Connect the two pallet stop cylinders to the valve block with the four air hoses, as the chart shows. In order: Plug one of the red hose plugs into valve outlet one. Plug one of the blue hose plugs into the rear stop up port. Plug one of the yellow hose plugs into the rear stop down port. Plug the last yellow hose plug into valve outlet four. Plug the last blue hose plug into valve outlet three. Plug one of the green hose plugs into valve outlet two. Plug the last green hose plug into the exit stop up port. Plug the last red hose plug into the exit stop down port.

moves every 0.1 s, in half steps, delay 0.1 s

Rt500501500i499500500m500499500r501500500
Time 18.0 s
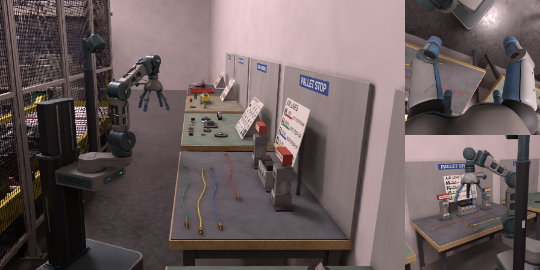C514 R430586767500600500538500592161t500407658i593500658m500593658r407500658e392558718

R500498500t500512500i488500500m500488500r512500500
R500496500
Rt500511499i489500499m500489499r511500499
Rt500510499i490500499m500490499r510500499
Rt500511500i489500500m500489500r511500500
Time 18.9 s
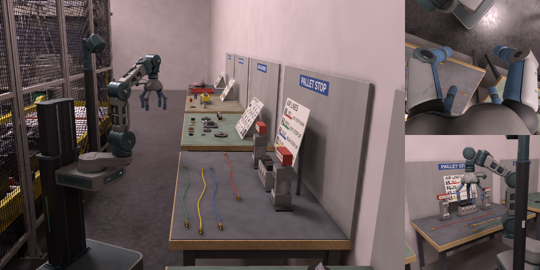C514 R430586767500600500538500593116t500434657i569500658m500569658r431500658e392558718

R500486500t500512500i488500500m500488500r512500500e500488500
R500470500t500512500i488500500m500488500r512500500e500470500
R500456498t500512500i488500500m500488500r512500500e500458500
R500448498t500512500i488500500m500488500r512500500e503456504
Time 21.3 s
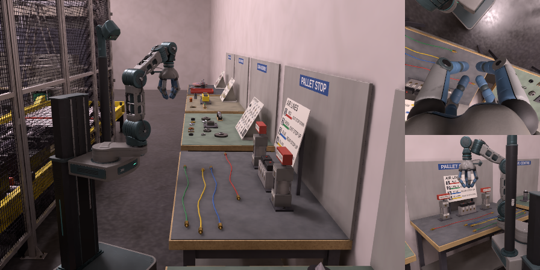C514 R453568756500600500539500592028t500476658i524500657m500524657r476500657e414540708

R506502499 B534501549
B536502550
B531501544
B520501528
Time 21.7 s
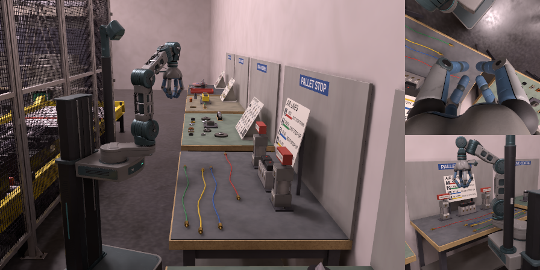C514 R459568763500600500527500596028t500476658i524500657m500524657r476500657e426540710

hold
R498498498
hold
hold
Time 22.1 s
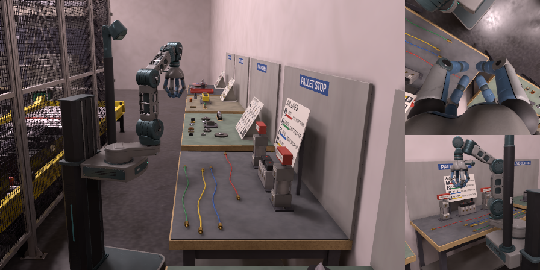C514 R460568766500600500522500598028t500476658i524500657m500524657r476500657e431540712

hold
hold
hold
hold
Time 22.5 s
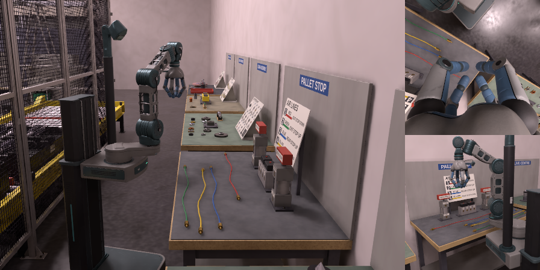C514 R461568766500600500523500597028t500476658i524500657m500524657r476500657e431540712

hold
R507504505
R521512512502502498500
R537522521501506496500
R553530528501508494500e509500527
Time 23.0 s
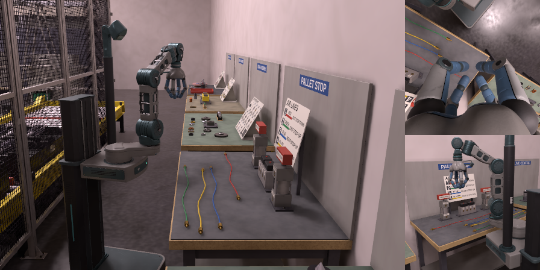C514 R464570768501600501524499597028t500476658i524500657m500524657r476500657e432540713

R570540535503508493500e513500534
R585554540505508493500e520502537
R597566538507510493500e526504538
R607576534509512494500e532506538
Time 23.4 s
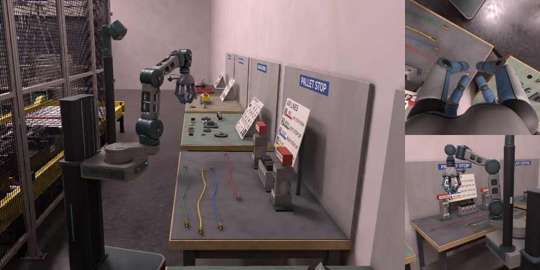C514 R480580775505600502529496596028t500476658i524500657m500524657r476500657e435541719

R612584529511512496500e540508537
R616592522514514499500e547512533
R616598511518516500500e553514528
R611602502525518503500e555518520
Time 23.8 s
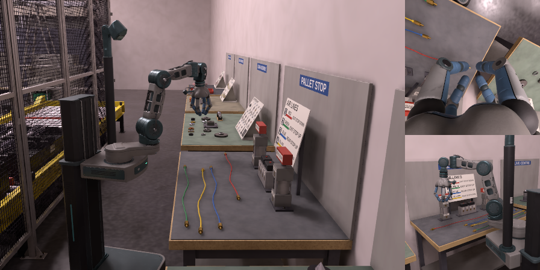C514 R503599781506599509538489592028t500476658i524500657m500524657r476500657e444543727

R600606492529520504500e557522509
R589604484532522506500e557524499
R577598478534524507500e557526491
R566588475538526507500e553526481
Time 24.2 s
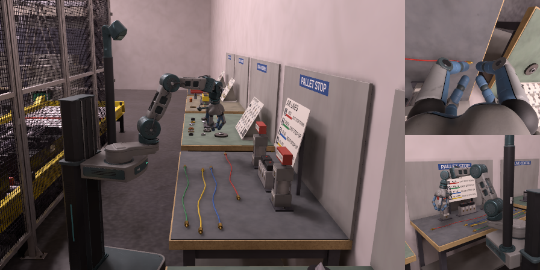C514 R523621780504596528552474581028t500476658i524500657m500524657r476500657e457548730

R558578472540530506500e548528474
R549564468542532506500e542530467
R540552467542532506500e536530464
R534540467538530505500e529530464
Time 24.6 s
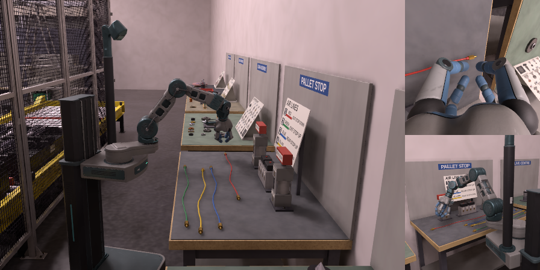C514 R535636774508585553569457558028t500476658i524500657m500524657r476500657e468554725

R528530468533528504500e524528465
R525520471531526502500e518524466
R519514474525522503500e513520471
R514508479519518502500e508514478
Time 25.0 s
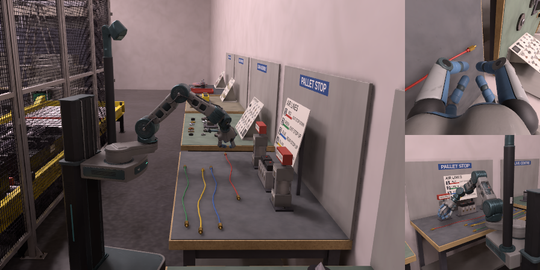C514 R541641769518571569579448532028t500476658i524500657m500524657r476500657e473560718

R509506486512512500500e504510487
hold
R502500498
R500500498500500500500
